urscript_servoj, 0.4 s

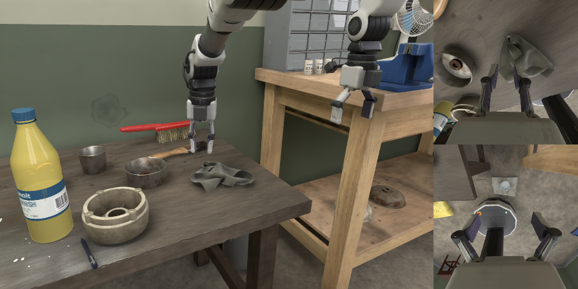R joints 134 -16 106 23 -29 -9, 530 -161 177, 0 0 -100, 0 -100 0, 96. L joints 100 -8 45 1 -51 -23, 730 160 90, 6 0 -100, -50 -86 -3, 31. Torso joints 568. Camera 58 449 386, 83 -41 -37, -44 -90 0
servoj([2.3377, -0.2761, 1.8540, 0.4076, -0.4986, -0.1601]) # right
rq_move(0) # right
servoj([1.7499, -0.1426, 0.7892, 0.0216, -0.8917, -0.3991]) # left
rq_move(173) # left
set_torso([0.568])

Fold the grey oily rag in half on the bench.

servoj([1.8646, -0.1432, 0.9860, 0.0553, -0.8699, 0.0782]) # left
rq_move(181) # left
